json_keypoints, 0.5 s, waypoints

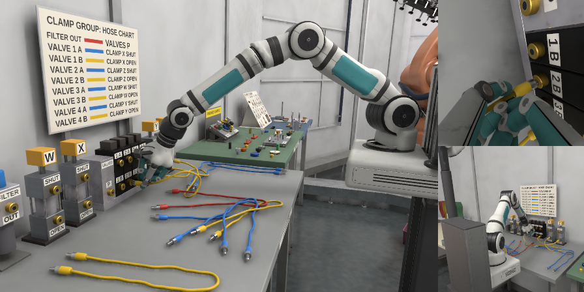R 742 331 56, 47 9 -88, 44 -88 15, 15, tips 0 -11 148, -20 7 93, 16 21 146, -6 7 146, 12 4 124. Base. Camera 123 1132 393, 40 -89 -22, -91 -42 1
{"arm": {"points": [685.2, 320.4, 160.8, 734.3, 346.5, 53.0, 749.9, 315.4, 58.2], "thumb": [0.0, -11.1, 147.8], "index": [-19.9, 6.8, 93.1], "middle": [15.7, 21.3, 146.4], "ring": [-6.3, 6.7, 146.0], "little": [12.4, 3.8, 124.3]}, "base": [0.0, 0.0, 0.000]}

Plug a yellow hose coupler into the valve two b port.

{"arm": {"points": [694.0, 320.4, 161.2, 746.6, 340.2, 54.8, 755.6, 322.2, 57.8], "thumb": [0.0, -6.5, 145.1], "index": [-20.0, 6.7, 93.9], "middle": [15.8, 21.3, 146.4], "ring": [-3.9, 5.1, 144.9], "little": [12.7, 3.6, 124.0]}, "base": [-0.1, 0.0, 0.000]}
